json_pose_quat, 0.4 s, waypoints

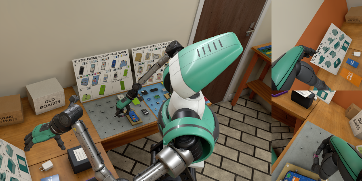R 294 -335 858, -9 15 -98, 87 49 0, 1, tips 17 34 106, 18 57 108, 6 44 67, -10 41 60, -22 41 54. L 530 276 1293, 0 0 -100, -100 0 0, 96, tips 15 12 123, 21 -106 124, 4 -106 125, -13 -107 122, -28 -104 102. Base. Camera 237 854 2098, 0 -76 -64, -99 -9 11
{"right": {"position": [0.294, -0.335, 0.858], "rotation": [0.078, -0.503, -0.860, -0.044], "gripper": 0.001, "thumb": [0.017, 0.034, 0.106], "index": [0.018, 0.057, 0.108], "middle": [0.006, 0.044, 0.067], "ring": [-0.010, 0.041, 0.060], "little": [-0.022, 0.041, 0.054]}, "left": {"position": [0.530, 0.276, 1.293], "rotation": [0.000, 0.707, -0.707, 0.000], "gripper": 0.096, "thumb": [0.015, 0.012, 0.123], "index": [0.021, -0.106, 0.124], "middle": [0.004, -0.106, 0.125], "ring": [-0.013, -0.107, 0.122], "little": [-0.028, -0.104, 0.102]}, "base": [0.000, 0.000, 0.000]}

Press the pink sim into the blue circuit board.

{"right": {"position": [0.265, -0.343, 0.856], "rotation": [0.081, -0.498, -0.862, -0.047], "thumb": [0.018, 0.037, 0.105], "index": [0.019, 0.055, 0.106], "ring": [-0.010, 0.040, 0.059], "little": [-0.021, 0.040, 0.054]}, "left": {"position": [0.530, 0.277, 1.293]}, "base": [0.000, 0.000, 0.001]}
